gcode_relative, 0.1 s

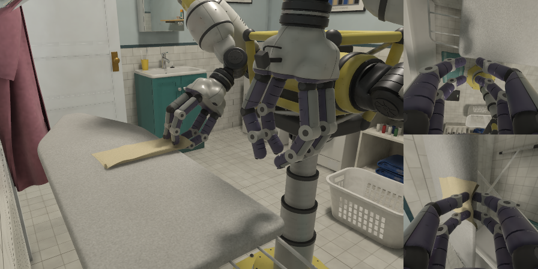R 538 -31 897, 72 12 -68, -67 -11 -73, 0, tips 29 -14 233, 29 10 233, -29 13 233, -29 -12 233. L 468 422 1013, 9 -3 -100, 29 -96 6, 24, tips 29 25 235, 29 -25 234, -29 -25 234, -29 25 234. Camera 845 889 1253, -38 -86 -33, -91 40 -1

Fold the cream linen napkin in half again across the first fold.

T1 G91 G1 X4.6 Y1.0 Z10.2 A-0.5 B2.6 C0.0 S0.0
T2 G91 G1 X0.0 Y0.1 Z0.0 A0.0 B0.0 C0.0 S23.9
